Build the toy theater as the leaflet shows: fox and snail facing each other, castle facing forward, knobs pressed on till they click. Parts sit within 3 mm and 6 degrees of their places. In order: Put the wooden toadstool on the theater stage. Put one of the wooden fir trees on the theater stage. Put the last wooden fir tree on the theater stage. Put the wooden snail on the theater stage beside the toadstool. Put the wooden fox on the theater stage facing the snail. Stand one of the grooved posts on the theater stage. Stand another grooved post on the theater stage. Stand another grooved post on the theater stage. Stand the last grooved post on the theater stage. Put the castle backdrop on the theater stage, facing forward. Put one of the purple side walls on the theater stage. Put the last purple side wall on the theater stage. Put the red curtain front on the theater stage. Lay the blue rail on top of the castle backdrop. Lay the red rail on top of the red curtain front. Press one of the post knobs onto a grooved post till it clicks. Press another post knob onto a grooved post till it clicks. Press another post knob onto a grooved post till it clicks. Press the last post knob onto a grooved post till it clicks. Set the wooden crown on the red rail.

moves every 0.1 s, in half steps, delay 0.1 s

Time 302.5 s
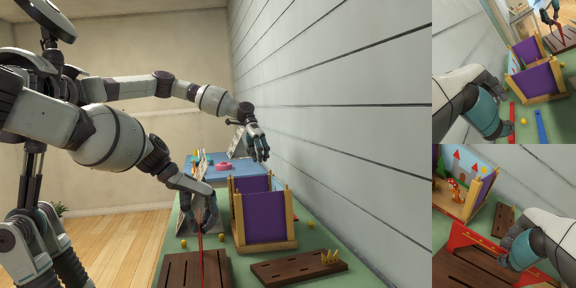C507 R481585485500600501600500504000t522546654i530566655m505568654e405488387 L543564631504599487466514593044t521475653i529410654m506410654e436469688

Ri500489496
Rm500497499
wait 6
R500492502
R500482502e502488500
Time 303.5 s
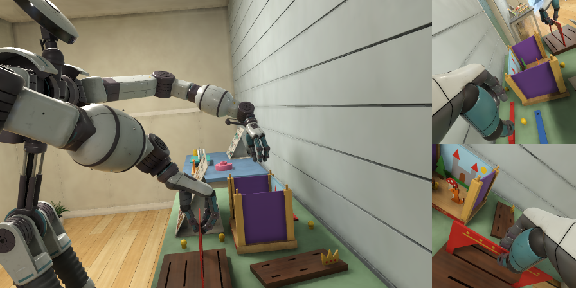C507 R481585485500600501600500504000t522547653i531566655m506567654e405488387 L543564631504599487466514593044t521475653i529410654m506410654e436469688

R500472500
R502466498
R500458500
R500450502
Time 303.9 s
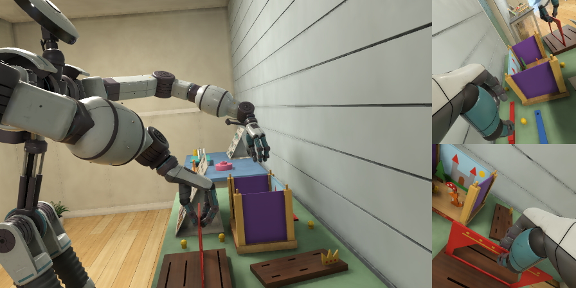C507 R482579485500600501600500504000t521547653i531566655m506567654e404486386 L543564631504599487466514593044t521475653i529410654m506410654e436469688

R498442502
R498434500
R498426500t503514495e486474494
R498424502
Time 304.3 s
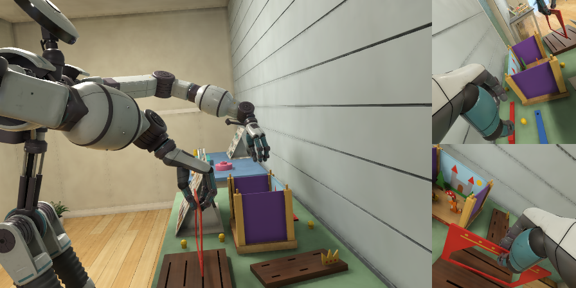C507 R481567485500600501600500504000t521547653i531565655m506568654e401483385 L543564631504599487466514593044t521475653i529410654m506410654e436469688

R502422504
R504422504498500502500
R504422500
R502422500
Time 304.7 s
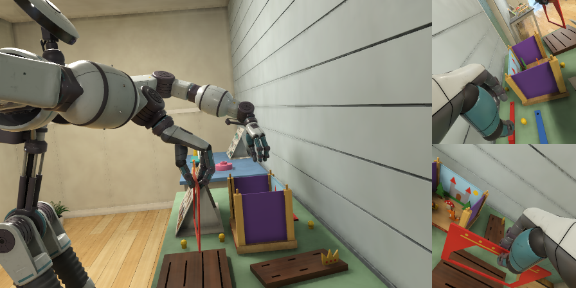C507 R481551485500600500600500504000t522547653i531565655m506568654e398478384 L543564631504599487466514593044t521475653i529410654m506410654e436469688

R500422498e488476496 L500500500
R500422500
R506424508
R511438520
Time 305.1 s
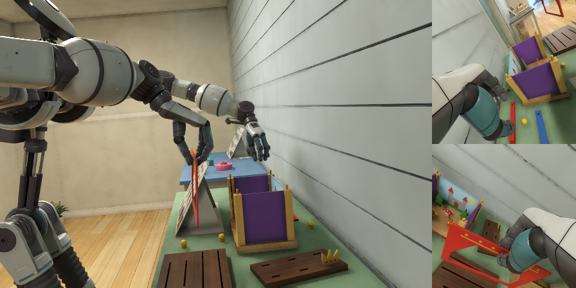C507 R482535485500600500600500504000t522547653i531565655m506568654e396474383 L543563631505599487466514593044t521475653i529410654m506410654e436468688

R525456537
R537476551e569474530
R544496559
R546498561
